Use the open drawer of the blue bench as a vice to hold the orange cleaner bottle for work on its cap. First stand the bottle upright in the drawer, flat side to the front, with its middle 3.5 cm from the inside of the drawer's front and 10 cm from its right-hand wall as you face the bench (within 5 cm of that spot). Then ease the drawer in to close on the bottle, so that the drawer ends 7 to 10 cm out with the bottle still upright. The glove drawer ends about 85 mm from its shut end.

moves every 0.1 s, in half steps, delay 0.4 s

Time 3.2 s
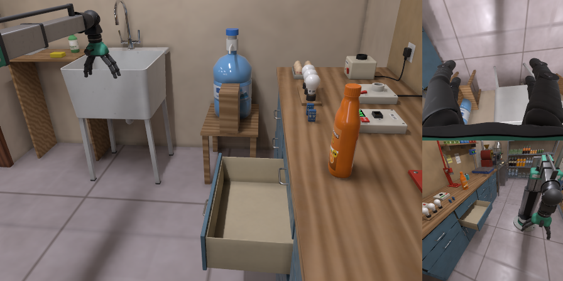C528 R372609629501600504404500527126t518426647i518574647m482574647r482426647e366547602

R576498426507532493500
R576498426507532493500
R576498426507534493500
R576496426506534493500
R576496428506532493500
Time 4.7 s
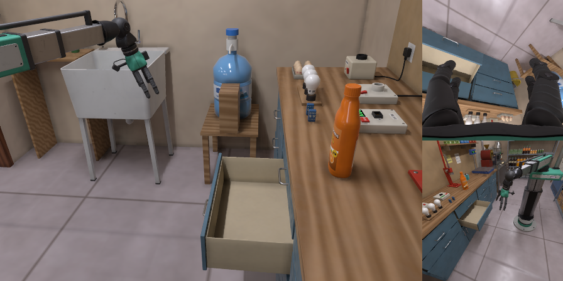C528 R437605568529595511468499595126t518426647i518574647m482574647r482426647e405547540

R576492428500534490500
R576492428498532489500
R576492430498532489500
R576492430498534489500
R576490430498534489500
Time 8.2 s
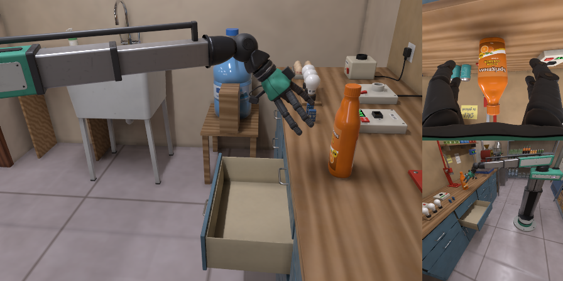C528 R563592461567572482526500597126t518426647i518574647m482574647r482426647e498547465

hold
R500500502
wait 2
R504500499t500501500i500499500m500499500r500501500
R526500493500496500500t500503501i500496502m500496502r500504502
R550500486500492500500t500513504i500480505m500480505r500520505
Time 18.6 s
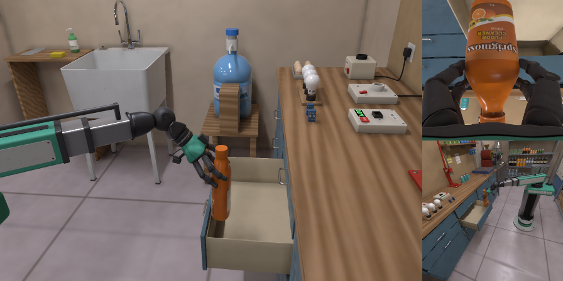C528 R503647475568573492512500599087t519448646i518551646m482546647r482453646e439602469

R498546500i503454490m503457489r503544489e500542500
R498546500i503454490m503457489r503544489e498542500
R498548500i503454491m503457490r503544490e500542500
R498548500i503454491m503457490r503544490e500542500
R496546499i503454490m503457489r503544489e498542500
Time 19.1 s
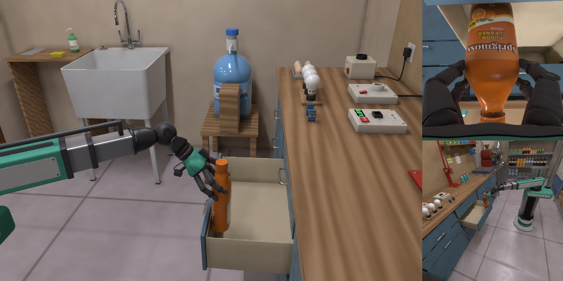C528 R503660475568573492512500599087t519448646i518551646m482546647r482453646e439615470

R496544499i503454490m503457489r503544489e498542500
R498544502i503454490m503457489r503544489e498542502
R498542502i503454491m503457490r503544490e498542502
R498536500i503454491m503457490r503544490e494542501
R498528500i503454490m503457489r503544489e494536499
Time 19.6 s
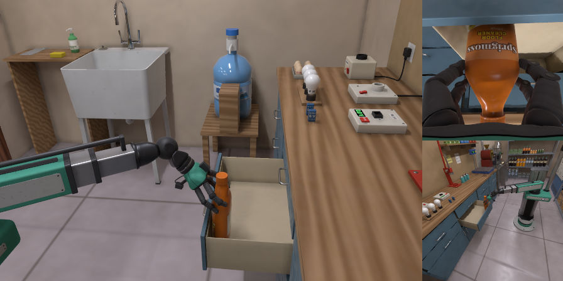C528 R503672475568573492512500599087t519448646i518551646m482546647r482453647e439627469

R498520500i503454490m503457489r503544489e496526499
R498512500i503454490m503457489r503544489e496518499
R498506500i503454490m503457489r503544489e496512499
Ri503454491m503457490r503544490e500506500
Ri503454491m503457490r503544490
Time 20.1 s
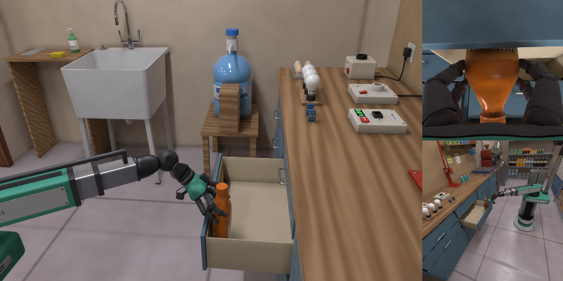C528 R503682475569572491512500599087t519448646i518551646m482546647r482453647e438637470

Ri503454491m503457490r503544490
Ri503454491m503457490r503544490
Ri503454491m503457490r503544490
R502506498t499520499i502471497m502473496r502527496
Rt500503500i500495500m500495500r500505500
Rt500499500i500501500m500501500r500499500
Rt500498500i500502500m500502500r500498500
Rt500497500i500503500m500502500r500497500
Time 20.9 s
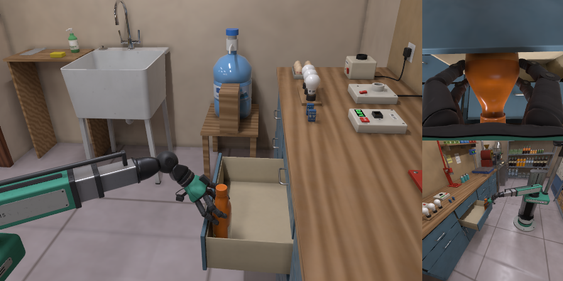C528 R503682475569572491512500599088t518448646i518551646m482546647r482452646e438638470

Rt500495500i500505501m500506501r500494501
Rt500489500i500514500m500516500r500485500
Rt500492500i500510500r500488500
Ri500504500m500508500
Rm500501500
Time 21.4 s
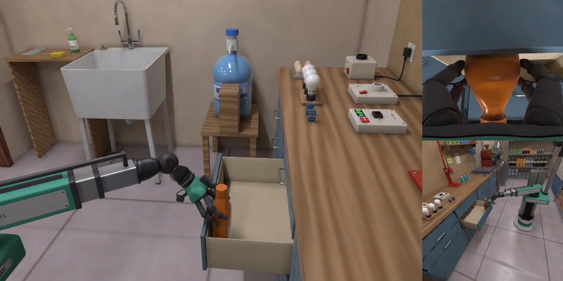C528 R503683475569572491512500599097t518443646i518556646m482552647r482448646e438639470

hold
hold
Rt500501500
hold
hold
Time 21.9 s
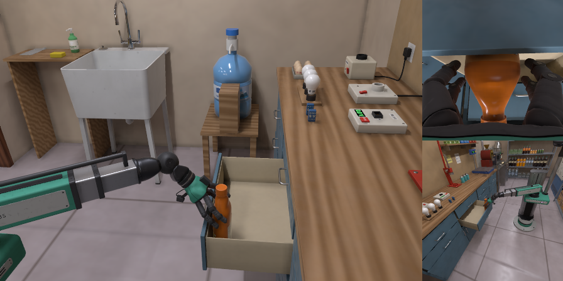C528 R503683475569572491512500599113t518435646i518565647m482564647r482436647e438639470

R493488503500500492500t500493500i500506500m500507500r500493500
R484478509497500485500t500493501i500509500m500510500r500490500
R459474528497500483500t500493501i500508500
R438478553499500485500t500496500
R432500566500500500500
R441526572503500517500
R455542572504500529500
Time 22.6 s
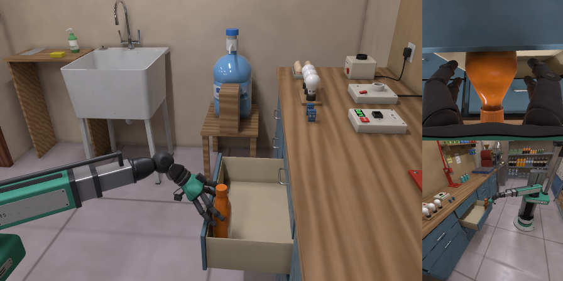C528 R499679478575566491512500599126t518429647i518573647m482573647r482427646e431639472

R468550569505500536500
R481550565505500538500
R488544561505498538500
R496534550504498531500
R507524536503500523500
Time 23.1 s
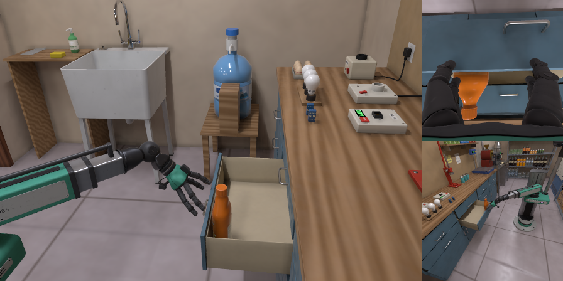C528 R484686497563577492513500599126t518426646i518574647m482574647r482426646e425639488

R521514517503500515500
R531504500
R533500497
R538500495
R546500493
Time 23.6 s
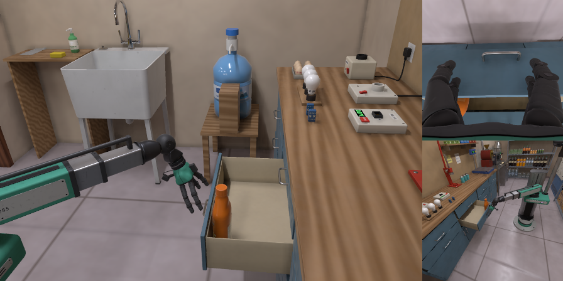C528 R484694509542590495512500599126t518426646i518574647m482574647r482426647e438639497

R555500493
R563500492
R569500492
R571500490
R569500490
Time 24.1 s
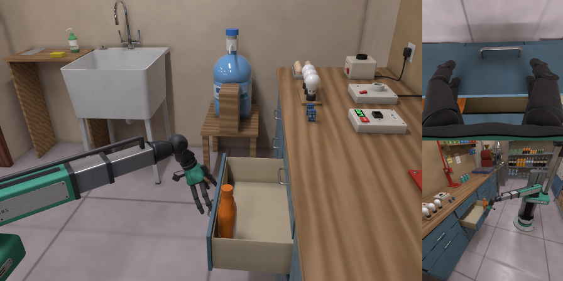C528 R494694508542591495512500599126t518426646i518574647m482574647r482426646e448639497

R571500490
R571500490m500499500
R571500490
R571498490r500501501
R565500493
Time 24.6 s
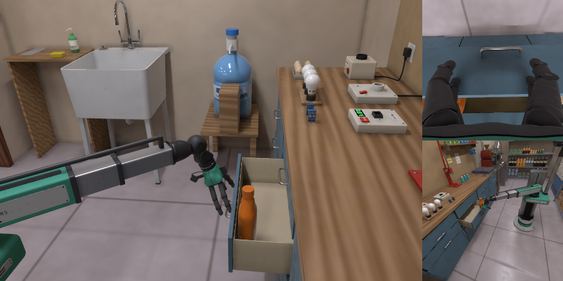C528 R512695506541591495512500599126t518426646i518574647m482575647r482426646e465639496

R557500493
R548500494m500499500
R540500494
R529500496
R523500497
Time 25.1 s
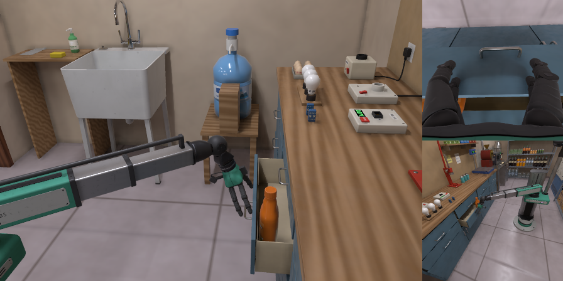C528 R529695504541591495512500599126t518426646i518574647m482574646r482426647e481639495

R517500497r500502500
R513500497m500499501
hold
Rm500498501
Rm500498501
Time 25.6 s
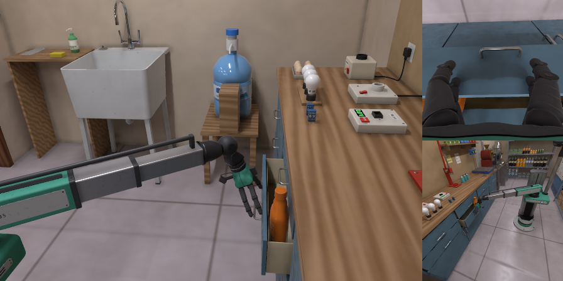C528 R536695503541591495512500599126t518426646i518574647m482574646r482425647e488639495

hold
R499498496498500498500m500498501
R462494484498500491500
R422488472498500487500
R407486456498500487500m500501500r500499500
R415488446498500489500
R435492450500500492500
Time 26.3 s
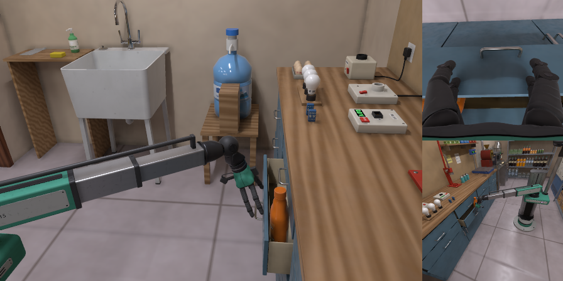C528 R535694502543590495512500599126t518426646i518574647m482574647r482427647e484639493

R455494462499500494500
R477498481
hold
R502500500
hold
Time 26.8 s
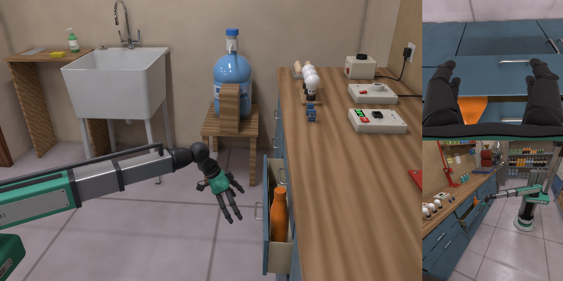C528 R514691490552585494512500599126t518426646i518574647m482574647r482426647e459639481

hold
hold
hold
hold
hold
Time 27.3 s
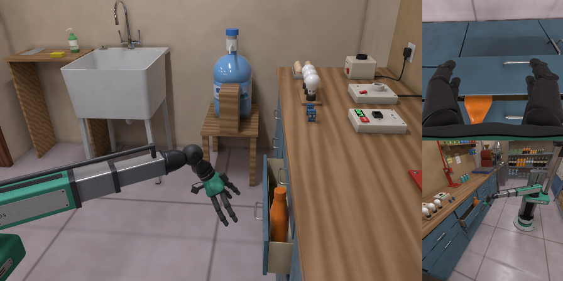C528 R512691488552585493512500599126t518426646i518574647m482574647r482426647e458639481

hold
hold
hold
hold
hold
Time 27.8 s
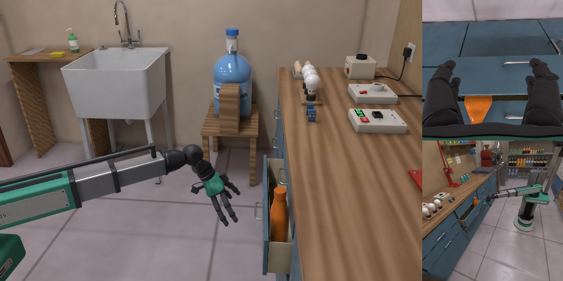C528 R512691488552585493512500599126t518426646i518574647m482574647r482426647e458639481

done
